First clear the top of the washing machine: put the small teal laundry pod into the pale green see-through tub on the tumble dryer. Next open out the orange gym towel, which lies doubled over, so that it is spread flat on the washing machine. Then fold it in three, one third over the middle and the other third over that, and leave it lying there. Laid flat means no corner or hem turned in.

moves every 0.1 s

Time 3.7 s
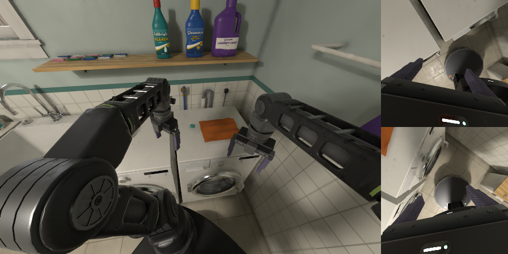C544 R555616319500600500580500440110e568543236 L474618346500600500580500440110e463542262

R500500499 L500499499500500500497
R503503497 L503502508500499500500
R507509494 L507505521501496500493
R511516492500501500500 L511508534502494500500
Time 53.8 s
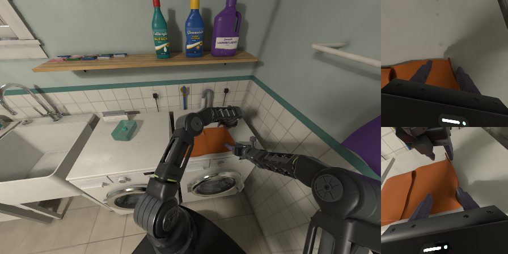C544 R568668384476557579597513520060e580569271 L563669427497586551597514482059e500588343

R497496499500500504479e504501500 L498494496501500503479
R500500500499500503500e506504501 L501499496500500503500
R503504499499500502478e506507502 L503504497500500503479
R505508500e505508504 L505508497
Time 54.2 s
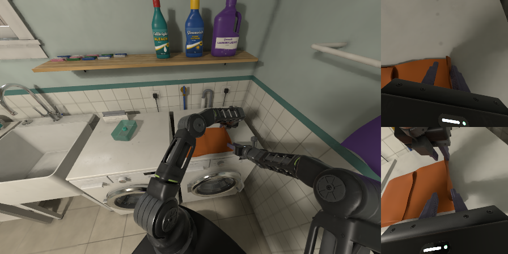C544 R568669384474557578596518520030e582570271 L564670426494585551597518482029e502588342

R506509500500499501480e505509506 L506509497501500500480
R507508500e505509505 L508508497
R508508500501500500481 L508507497500500500490
R508505500 L508505497500500500493
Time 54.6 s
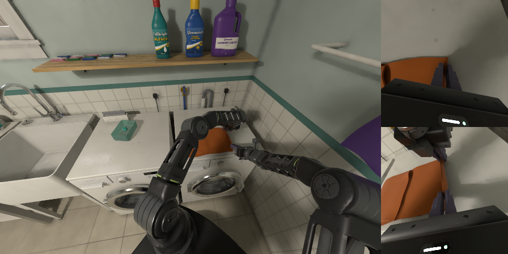C544 R571673385473556578596518520006e584573273 L567674425494585552597518482010e505592342

R508502500 L507502498500500500495
hold
R502502499
hold
hold
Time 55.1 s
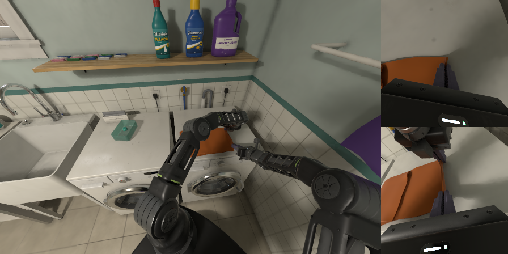C544 R573673385473556579596518521004e585574273 L569674425493585552597518482004e507593342

R497489498499501497500 L497487499500500497500
R493475497500501494500 L493473499499500495500
R486461496501500492500 L486460499499500493500
R481456495501500491500 L481454498499500491500e465470499
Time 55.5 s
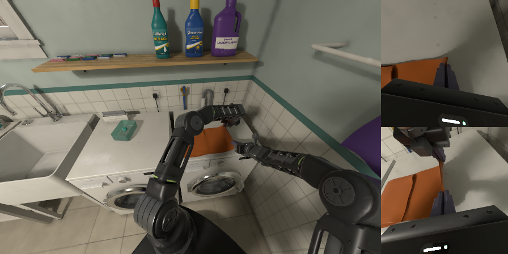C544 R569661384478557579598509520004e581567268 L565662425501586551598510482004e500585341

R473456495501500492500 L474454498498500492500e460472497
R467460495501499493500 L467459497498500493500
R462466495501497493500 L461465495499500493500
R457471494501495493500 L457470494499500493500
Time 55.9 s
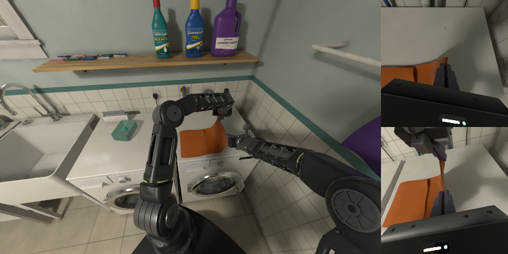C544 R554645382482558579597498523004e571556260 L550645423510586550598498482004e481571337

R453478493502493493500 L454477494498500493500
R451484492502492493500 L452483493498500493500
R450492492503491492500 L449492493498500492500
R450500492503491491500 L449499493498500491500
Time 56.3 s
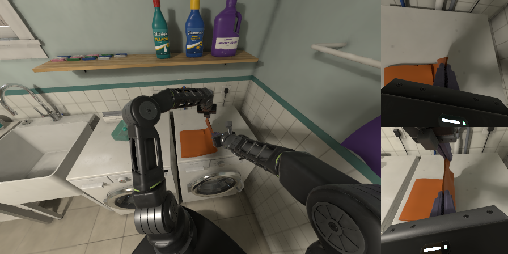C544 R533640379479558579593486535004e558551257 L529640421520586548598487482004e463561327

R451509493504492491500 L450508493498500490500
R453515493504492491500 L452515493498500490500
R456522493505494491500 L455522494498500490500
R460528493504496492500 L459527495498500491500e471508495
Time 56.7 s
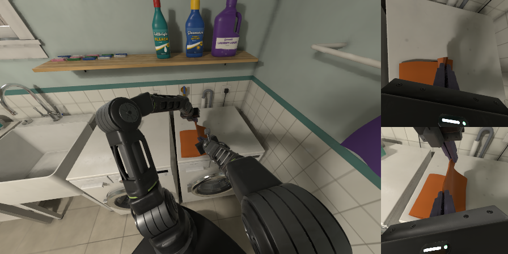C544 R512648377478556580586472543004e533555257 L509648418533583545595472483004e451557319

R465531494505498492500 L464532495498500491500
R470533494504499492500e438536494 L469533495498500492500
R476530495503499495500e452534495 L476530496499500495500
R482527495e469528498 L481526497
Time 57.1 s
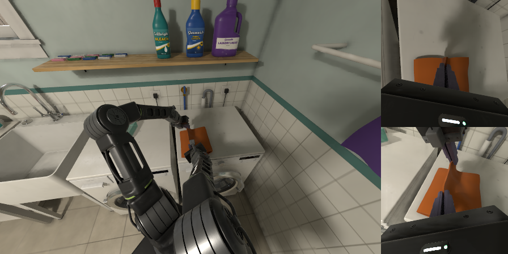C544 R500661375481554582582462544004e509568255 L497662416540580543591463484004e440564319

R486525495e478523500 L485523498
R489522496e484519501 L488520498
R494513497e491511501 L493511498
R498505497e498504501 L498503498
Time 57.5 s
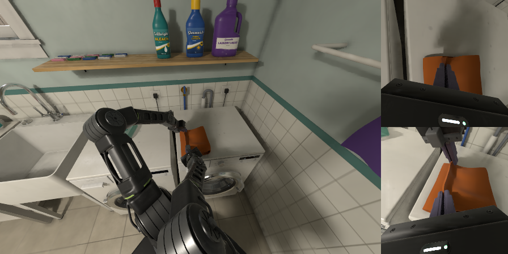C544 R496669374481554582582462543004e502576255 L492669416540581543591463484004e436568321

Re501500501 L500499499
hold
hold
R501500498500500500517 L500499500500500499516
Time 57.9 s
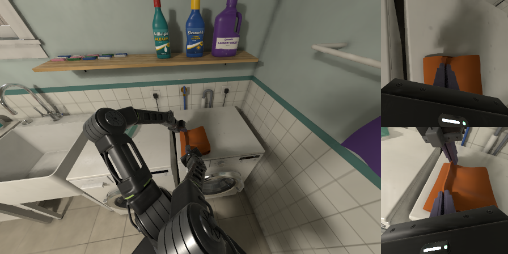C544 R496669374481554582582463543004e502576255 L492669416540581543591463484004e436568321

hold
hold
hold
L501499498
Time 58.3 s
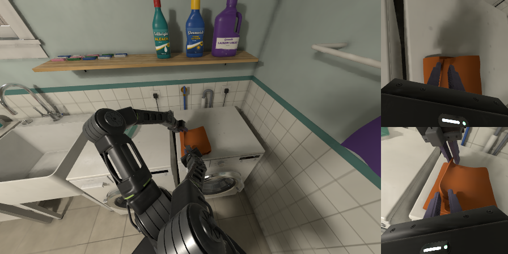C544 R496669374481554582582463543021e502576255 L492669416541580543591462484020e435569321

hold
R498498498500500501506 L498498499501500502507
R489495495497500506500 L488495499502500507500
R482490492495500512511 L480491499502500512510
